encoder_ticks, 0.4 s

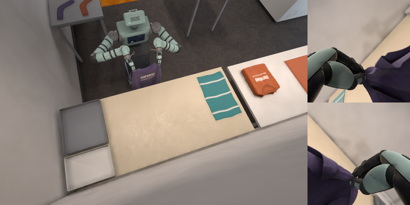R joints 93 69 -51 136 75 -107 113, 538 -130 227, 48 5 -88, 87 8 48, 0, tips 16 37 103, 19 48 106, 5 43 104. L joints 73 47 -25 134 76 -130 104, 540 123 227, 48 -6 -88, -87 10 -48, 0, tips 16 -43 102, 19 -52 107, 6 -41 103. Torso joints 136. Base. Camera 1303 -211 1430, -32 13 -94, 31 95 3
3101,2835,1469,3591,2903,833,3335,0,16,37,103,19,48,106,5,43,104,2880,2586,1767,3571,2918,572,3226,0,16,-43,102,19,-52,107,6,-41,103,136,0,0,2048

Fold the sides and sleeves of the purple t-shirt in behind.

3023,2805,1429,3570,2807,876,3324,0,18,66,85,16,24,93,4,35,100,2785,2546,1747,3549,2795,644,3150,0,17,-67,86,16,-23,92,5,-34,98,136,0,0,2048
